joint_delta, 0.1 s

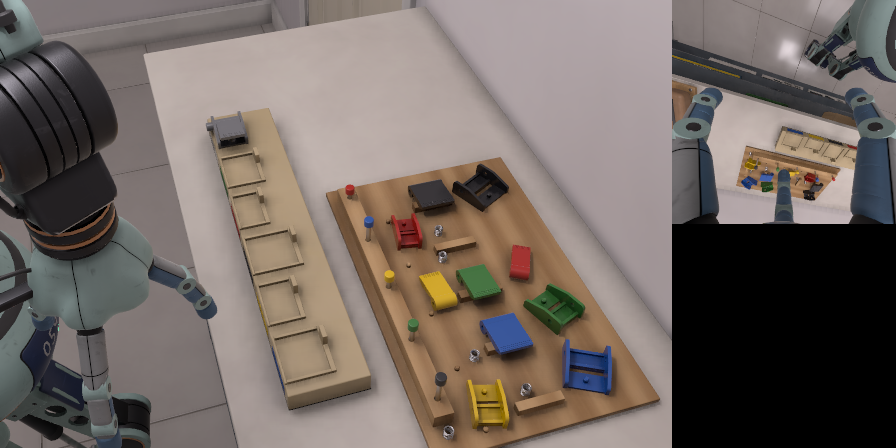R joints 46 -4 119 6 60 -139, 244 -245 247, 0 0 -100, 0 100 0, 142, tips 0 -82 147, 71 41 147, -71 41 147. Torso joints 280. Base. Camera 394 -629 794, 6 68 -73, 100 -9 0

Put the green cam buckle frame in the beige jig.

R501501499500500499500 B502495504
